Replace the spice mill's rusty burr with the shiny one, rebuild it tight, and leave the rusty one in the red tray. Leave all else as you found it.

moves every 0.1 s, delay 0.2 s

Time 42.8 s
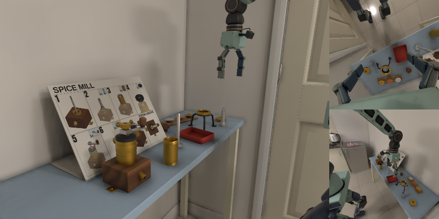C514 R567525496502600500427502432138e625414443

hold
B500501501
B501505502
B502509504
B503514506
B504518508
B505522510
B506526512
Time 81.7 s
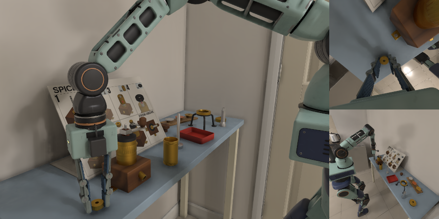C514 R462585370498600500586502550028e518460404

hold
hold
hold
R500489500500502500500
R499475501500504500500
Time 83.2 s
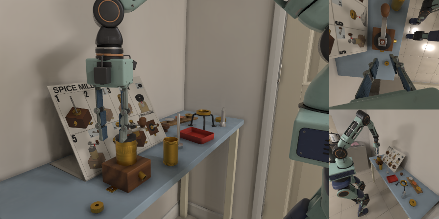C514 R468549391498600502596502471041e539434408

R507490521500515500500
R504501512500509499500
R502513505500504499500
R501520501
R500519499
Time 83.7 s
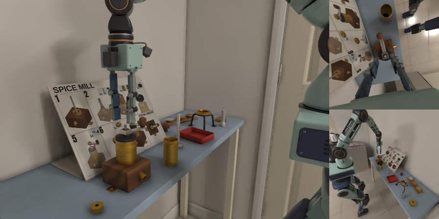C514 R471543403499600502583502444041e546429410

R500514499
R500507500
R500502500
hold
hold
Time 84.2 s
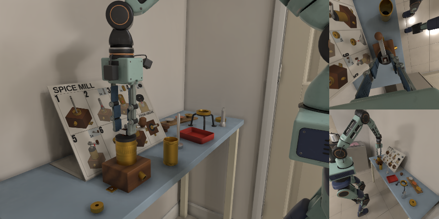C514 R472550403499600502583502444041e543432411

R502500498500501500493
R504500497500501500473
hold
hold
hold
hold
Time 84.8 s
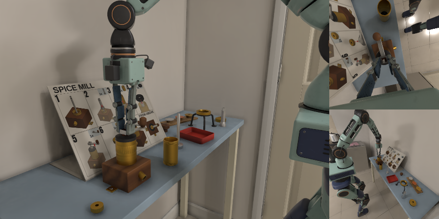C514 R472550402499600502582502443024e544431411

hold
R500499500
R501493500
R501486501
R501478501
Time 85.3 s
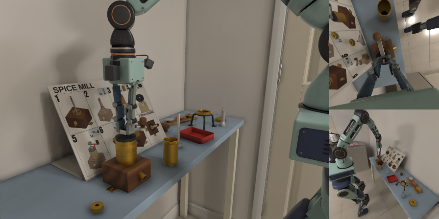C514 R472550402499600502582502443023e544431411

R501474501
R502478504
R504488508
R506502516
R509515523
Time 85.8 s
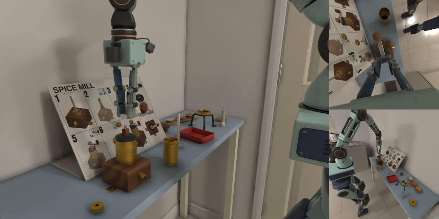C514 R473539403499600502582502443023e549427409

R511525529
R512531531
R511536530
R509539528
R508541524
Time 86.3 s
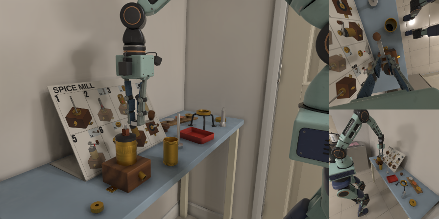C514 R479550418499600501582501443023e549429416

R508542518
R506544512
R503543508
R501537504
R500528501501499500500
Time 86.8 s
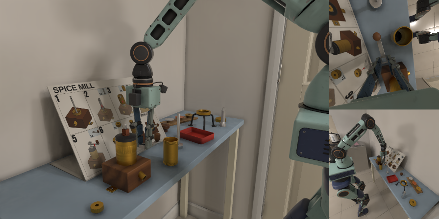C514 R483574428500600501582501443023e543440425

R500518499
R500510500500500501517
R501505500
R501503501500500500500
R500500500
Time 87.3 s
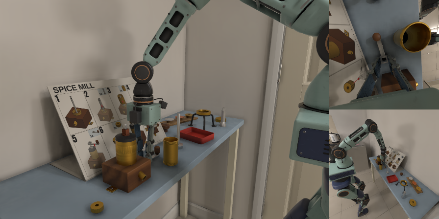C514 R483586428499600502583502444028e537449427

hold
hold
hold
R500488500
R500476501500502500505
R500471500500510500500
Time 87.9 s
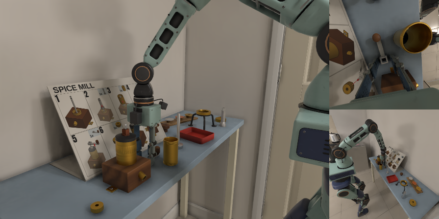C514 R483586428499600502583502444041e537449427

R499474499500521500505
R498476499500535500500
R499478499500546500505
R499479498499551500500e502487483
R498479497499552500504e502488482
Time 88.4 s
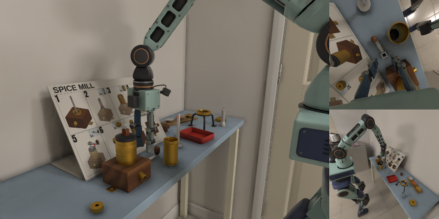C514 R482573428500600503561502421047e541439422

R498480496500552499500e500488479
R497481493500552499504
R497482492500552500500
R496483491500552500504
R496483489500552500500
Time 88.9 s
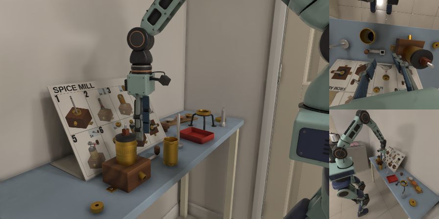C514 R479561428502600501466502406060e542432410

R495483488500552500505
R495484488500552500500
R494485487500553500504
R493486485500552499500
R493487484500551499500
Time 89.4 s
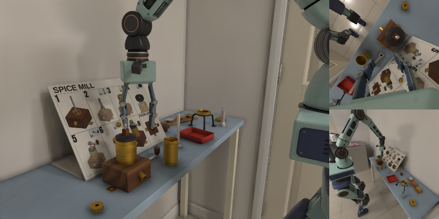C514 R477552424501600499403501478070e542427397

R493489484500552500500
R493490483500553500500
R494490483500552500500
R493491483500552500500
R493492484500550500500
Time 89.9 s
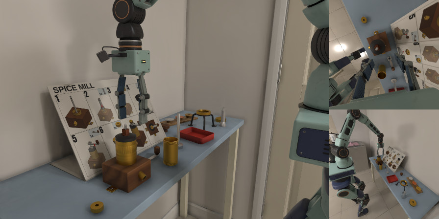C514 R476545416500600498429502570074e541426384

R494495485500545500500
R496505489500534500500
R497516494500523500500
R498528498500511500500
R500536499
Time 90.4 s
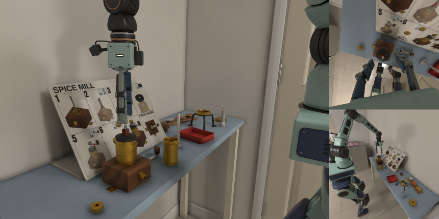C514 R474542407498600498508502600074e540428374

R500537500
R499531500
R500522499500500500500
R500514500
R501507500
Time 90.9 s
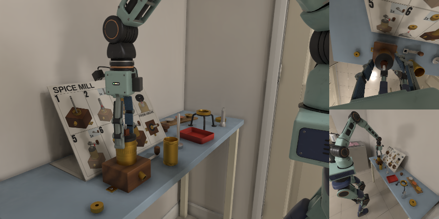C514 R474560406499600498517502598074e531435374

hold
hold
hold
R501500500500500500494
R503500500500500500474
